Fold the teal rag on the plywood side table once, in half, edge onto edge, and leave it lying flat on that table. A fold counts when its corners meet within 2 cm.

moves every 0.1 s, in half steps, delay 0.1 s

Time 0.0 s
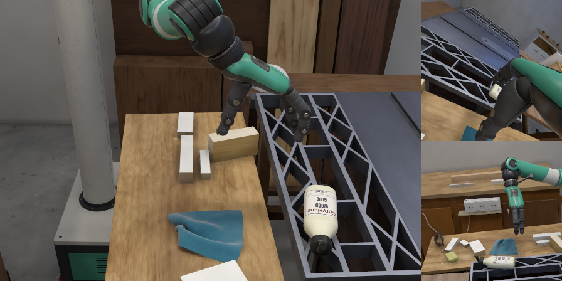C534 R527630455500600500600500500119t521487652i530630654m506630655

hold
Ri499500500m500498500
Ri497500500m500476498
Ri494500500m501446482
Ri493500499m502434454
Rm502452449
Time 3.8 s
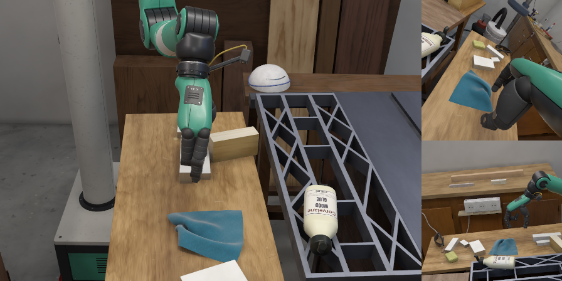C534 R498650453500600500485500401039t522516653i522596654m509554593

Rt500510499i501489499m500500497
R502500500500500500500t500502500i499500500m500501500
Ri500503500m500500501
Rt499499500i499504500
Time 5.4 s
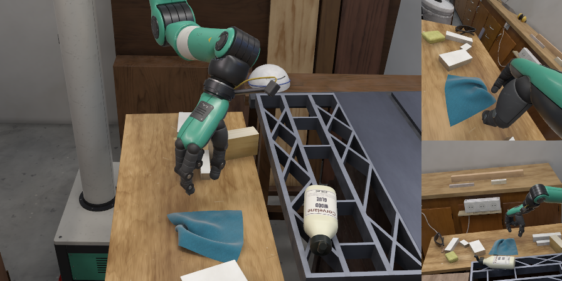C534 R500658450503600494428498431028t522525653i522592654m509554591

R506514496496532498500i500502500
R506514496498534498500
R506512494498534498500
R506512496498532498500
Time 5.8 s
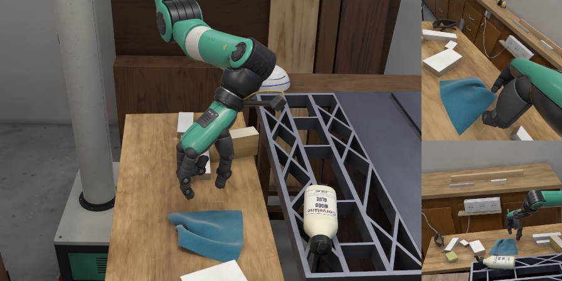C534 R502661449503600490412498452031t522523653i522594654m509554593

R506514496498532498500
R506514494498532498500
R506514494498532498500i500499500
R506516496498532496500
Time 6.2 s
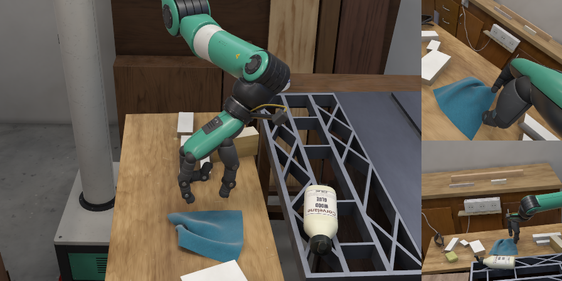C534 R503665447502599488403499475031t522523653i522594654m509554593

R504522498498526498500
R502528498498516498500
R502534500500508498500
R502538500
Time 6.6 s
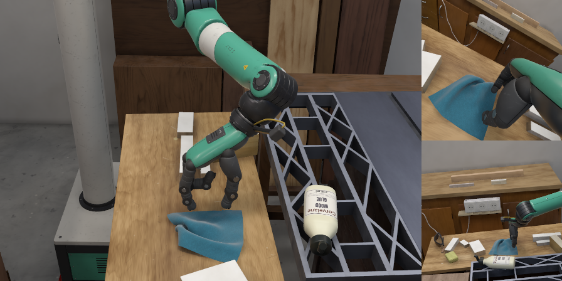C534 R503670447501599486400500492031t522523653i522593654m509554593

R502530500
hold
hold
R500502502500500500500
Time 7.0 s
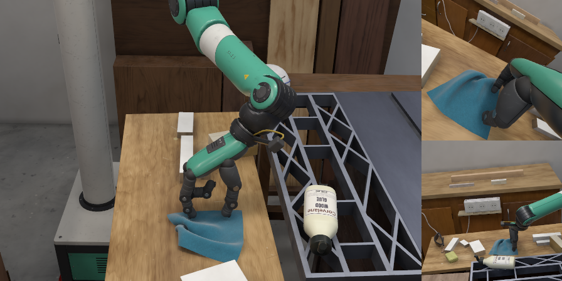C534 R504675447501599486400500493031t522522653i522593654m509554593

hold
R496504504504492502500
R491504511508478502500
R487506515512470503500t499501500
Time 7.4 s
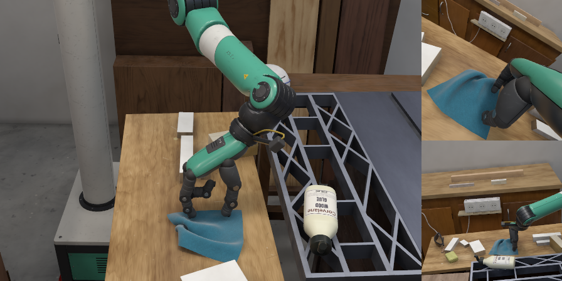C534 R503675447501599488401500488031t522522653i522593654m509554593

R487506517512468503500
R487508517512468503500t498501500
R485508517512468503500i499501501
R483508511508468503500i499501501
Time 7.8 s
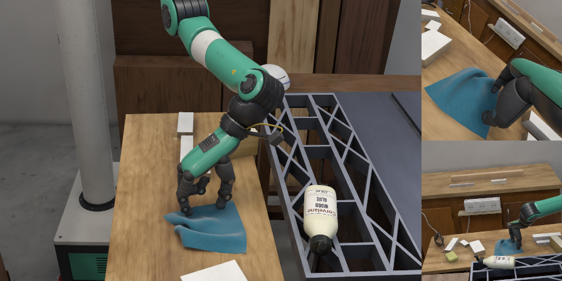C534 R501675451501600497407500465030t522523653i522592654m509554593

R478508507504468502500
R476508503502466500500
R476508501502466500500i499505500
R476508499502466500500
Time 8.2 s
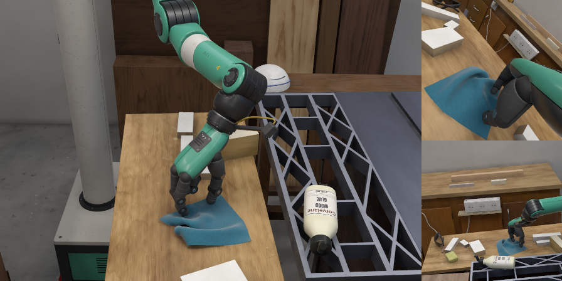C534 R497675452500600500419500442029t521523653i522590655m509554593

R476506499500466500500t501500500i499506500
R474506502500466500500
R474506500502466500500i499503500
R476506499500466500500t499500500
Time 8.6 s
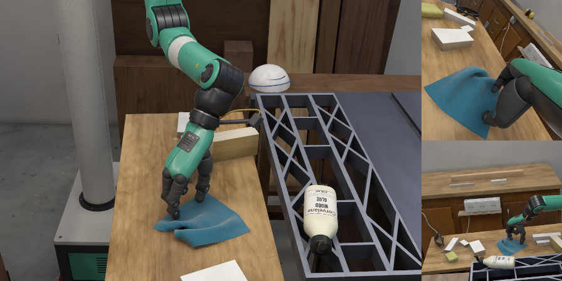C534 R492675451500600500436500423031t522523653i521594655m509554593

R474508498500466500500
R472506498500466500500
R468506494500468500500
R466506494500468500500t499503500i500497500m500500499
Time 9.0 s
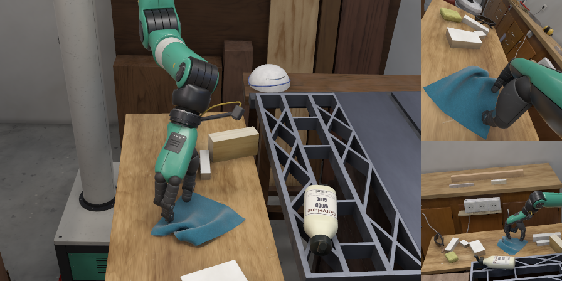C534 R487675450500600500458500409031t522523653i521594655m509554593

R465506492500466500500t500508499i501492499m500500497
R465506492500466500500t500512498i501488498m500499496
R465506492500466500500t500509499i501492499m500500496
R463506492500468500500t499504500i500497500m500500496
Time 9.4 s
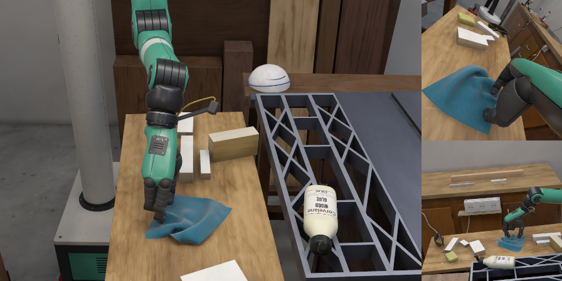C534 R480675448500600500482500402018t522531652i523585653m509554589

R458506495500470500500t499499501i500501501m500500496
R448506495500476500500t499499501m500500496
R436506496500486500500m500501497
R428508494500490500500m500501500
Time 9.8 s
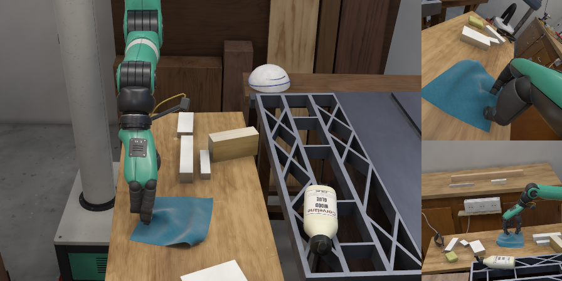C534 R470675447500600500502500400016t523533652i523584654m509554584

R426508495500490500500m500500503
R444508497t499498501m500500504
R474508502500498500500i499501501m500500504
hold
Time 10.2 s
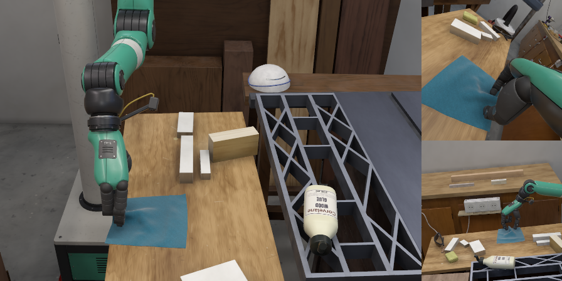C534 R457675445501600500508500400015t523534653i523584654m509554587

R496508502t498498500m500500502
Rt498499500m500500502
R496508502t499498500
R496506500502498502500t499499500m500500502
Rt499493500i499506500m500500502
R496506500500498502500t499492500i499508500m500500502
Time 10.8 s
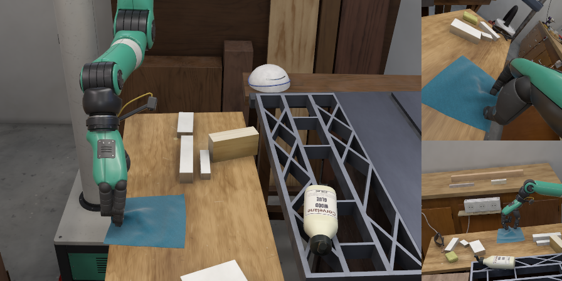C534 R457675445500600500508499400016t522533653i523584655m509554590

R494504500500498502500m500500502
R496504498502498502500t500489500i499513500
Rt500485500i499517500
Rt500486500i499517500
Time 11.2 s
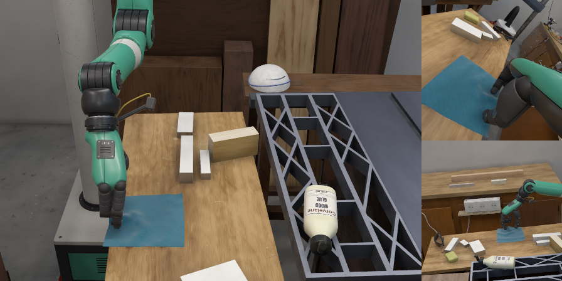C534 R457675445499600500510500401028t521524653i522590654m509554593

Rt500495500i499513500
R498504500t500501500
Ri500506500
Rt500510500i501493500m500500499
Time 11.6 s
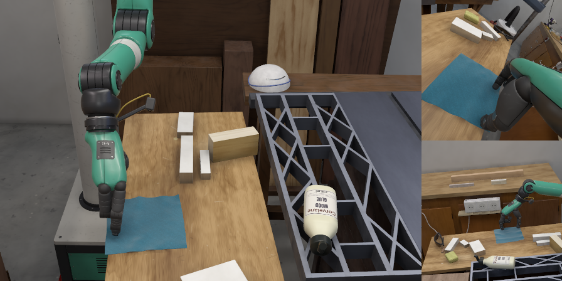C534 R456675445499600500510500401047t521513653i521607654m509554593

Rt501518499i502481500m500500496
Rt502527496i503471497
Rt502524495i503473496m500500496
Rt501514498i502485498m500500496
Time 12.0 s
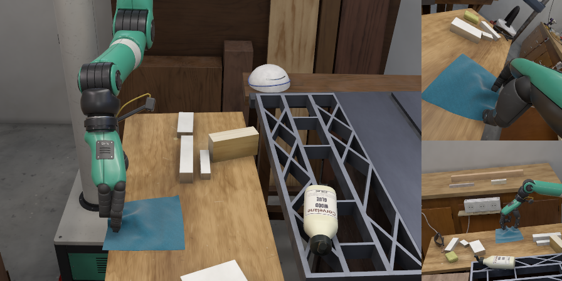C534 R456675445499600500510500401022t522531652i522591654m509554590

Rt499503501i500497501m500500496
Rt499497502i499504502m500500496
Rt499497502i499504502m500500496
Rm500500496
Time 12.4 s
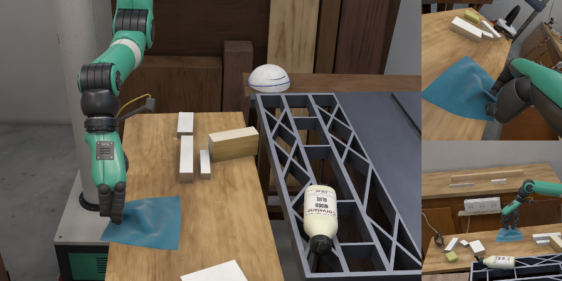C534 R456675445499600500510500401002t523543650i524577652m509554585

Rt499498501i499504501m500501497
R500500500i499504501m500501500
Ri499503501m500500502
Rm500499503
Rm500499503
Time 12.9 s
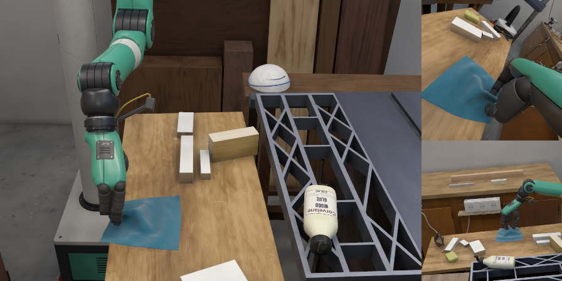C534 R456675445499600500510500401007t522540652i523580653m509555582

R500500500
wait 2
Rm500500501
hold
Rt500498501i500503501
R500504500500500498500t500489501i499510501m500500503
R502506500t500478501i498520501m500499504
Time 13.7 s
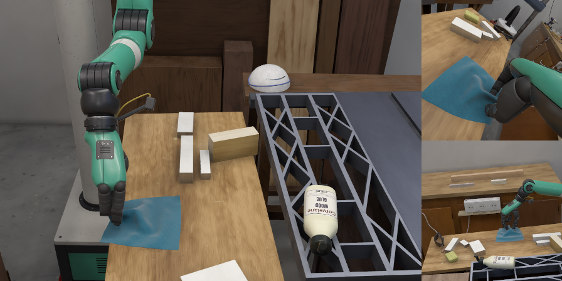C534 R456675445499600500510500401009t521538653i523581654m509554586

R502506500500502498500t500476501i498522501m500499505
R502506500500504500500t500480500i498520500m499501505
R502506502t500486499i499514499
R502506502502502500500t500488499i499512499
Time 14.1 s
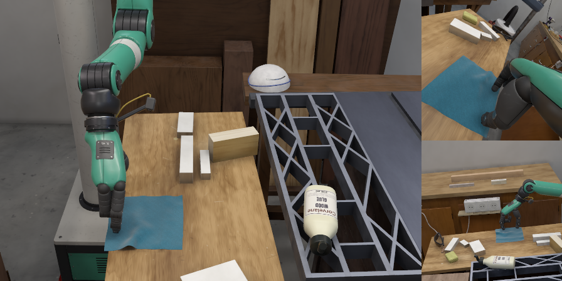C534 R457675445500600500508500400042t521515653i521602655m508554592

R502504502500504500500i500507499
R500494500502508498500t500498500i500505500
R498474500505518490500t501503500i501501500
R496462496505528486500t501514501i501487501m500500498
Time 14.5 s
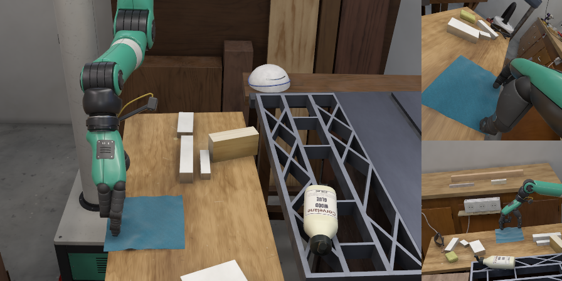C534 R457674445502600501503501400055t521507653i521610654m508555593

R494468496507530484500t501524499i502475499m501499496
R494482496507530484500t500504500i500496500m500500501
R492494495507530484500i499504500m500500502
R492500495507528484500t499492501i499508501
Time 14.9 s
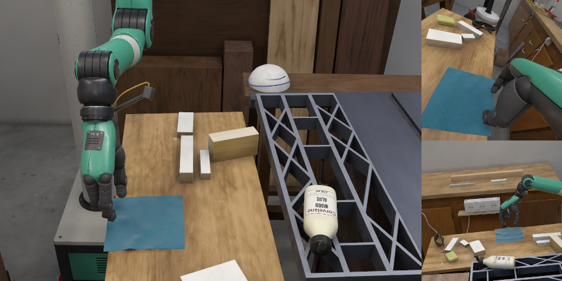C534 R456668444516599504481507402033t522522653i522596654m508554592

R492502495507528484500
R492502497507530484500t500502500i500497500
R492502497507530484500t500501500i500498500
R492502497507528486500t500502500i500499500
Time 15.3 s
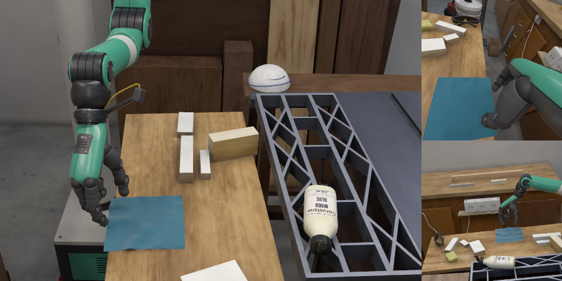C534 R455669443530595504461516410039t521517653i521599655m508554593

R492502497507528486500t500506500i500497500m500500499
R492502497507530484500t500501500i500498500m501500500
R492502498507530484500t501505499i501494499m500500499
R492504498507530484500t501512498i502487498m500500497
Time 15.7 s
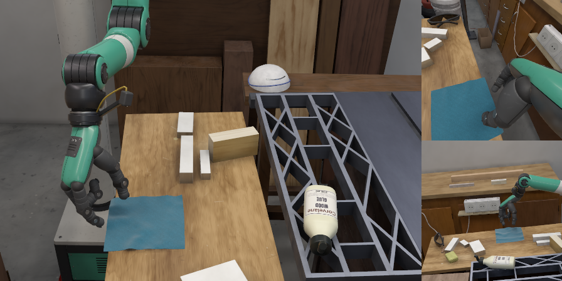C534 R454669442542591501444527422035t521521653i521597655m509554592

R492504498507530484500t500501500i500498500m500500501
R494502498505528484500t500507500i500494500m500500499
R494502496505528486500t499495501i499504501m500500502
R494502496507530486500t500498500i500501500
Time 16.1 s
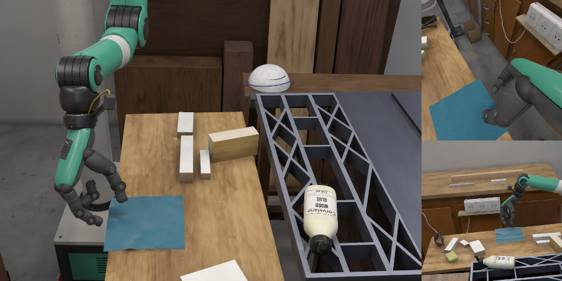C534 R452670442553585494432539438024t522527653i522589654m509554591

R494502498507530484500
R492504500507528484500t500501500i500499500
R492504498507528484500
R494504498507530484500t500500501i500501500
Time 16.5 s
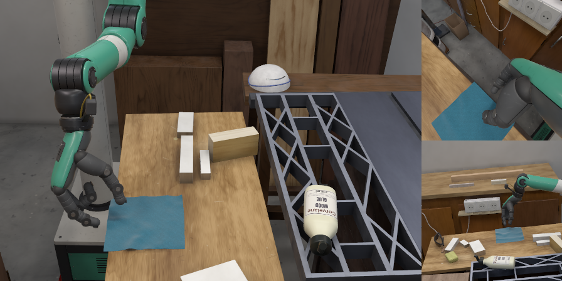C534 R451670441560579487426549454028t521524653i522591654m509554593

R496506500507530484500t500506499i500495499m500500499
R498514500507528484500t500501500i500499500m500500501
R500524500507528484500t500507499i500495500m500500499
R504532502507530484500t501514497i502488498m500500497
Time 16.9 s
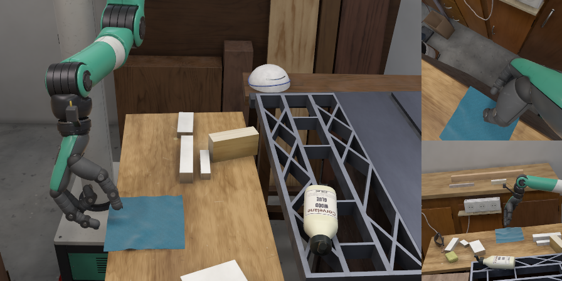C534 R451672440567570475425562477023t522528653i522589654m509554593

R506536504507530484500t500501500i500499500m500500501
R506532504505524488500t499494501i499504501m500500502
R502516502
Rt500495501
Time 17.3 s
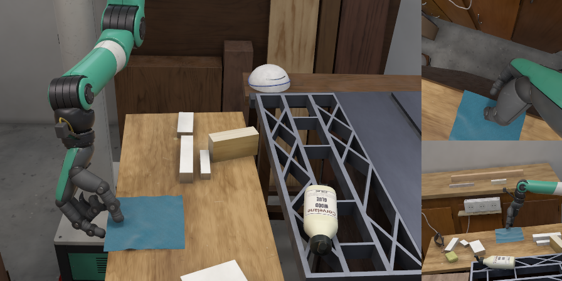C534 R452679440568565465430571494020t521530653i522587654m509554593

Ri500501500
hold
R500502504
R503506514500502500500
R503508518t500506500i500495500
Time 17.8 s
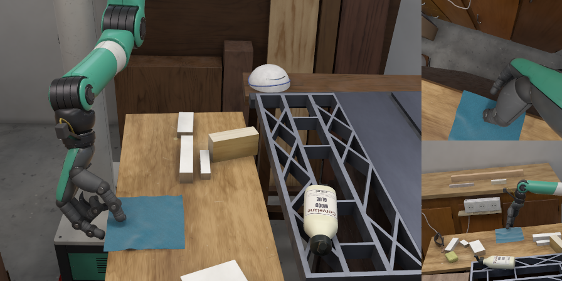C534 R452680441568565465429571494024t521527653i522588655m509554593

Rt500512500i501490500
Rt500513500i501488500
Rt500502499i500498499
Rt501509498i501493499m500500498
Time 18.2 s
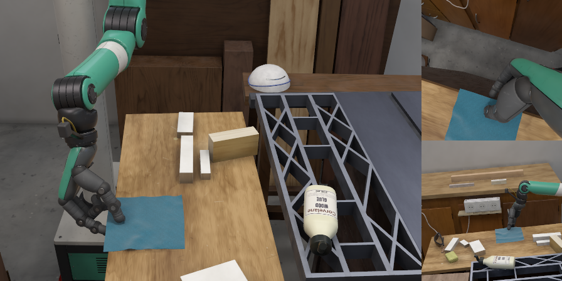C534 R452680443567565464429571494012t521535654i523580655m509554593

Rt500501499i500497500m499500500
Rt500507499i500495500m500500499
Rt500512497i501492497m500500496
Rt500499500i500500501m500500501
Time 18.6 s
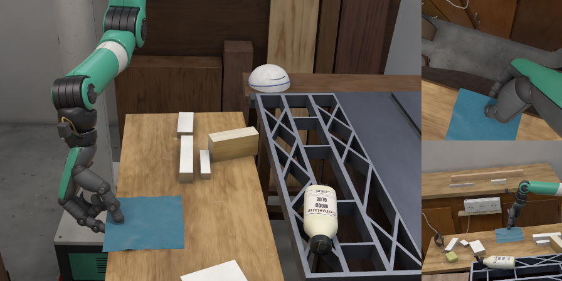C534 R452680443568564464430571494007t522537653i524574654m508554592

Rt500504499i500498500m500500501
Rt500504499m500500499
Rt500507499i501495499m500500496
Rt500507499i501496499
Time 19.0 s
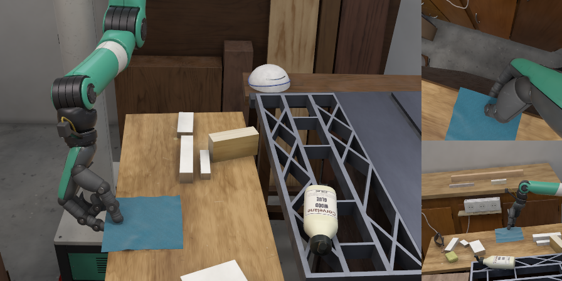C534 R452680443568564464430571494004t522538653i524571654m508554591

R498502502t499506499i500499500m500500496
R496502500t500506499i500499500
R494500500
R494500500
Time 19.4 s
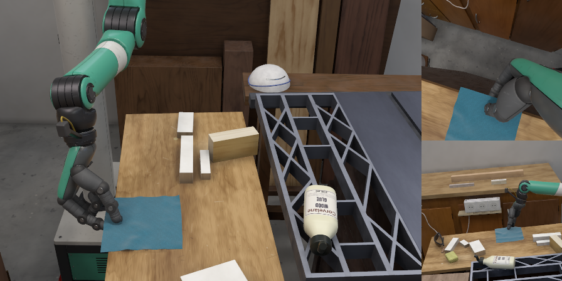C534 R452680443568564464430571494001t522540653i525568654m508554586

R496500500t500506499i500498500
R494498498t500507498i501497499
R490496499t500508498i501496499m500500499
R490496499t500508498i501496499m500500498
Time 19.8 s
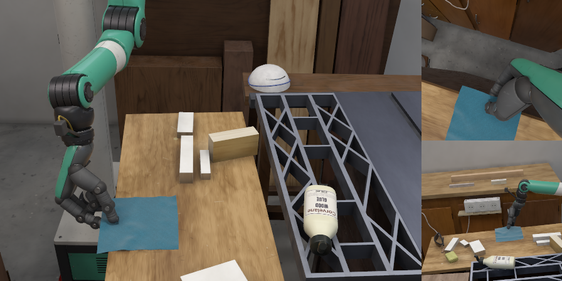C534 R450679443568564464430571494000t523544652i525565653m508554586

Rt500507498i500496499
R500500500t500507498i500495498m500500498
Rt500508498i501493498
Rt500509497i501492497m500501498
Rt501510497m500501498
Rt501511496i502490496m500501498
Rt501512496i502489496m500500498
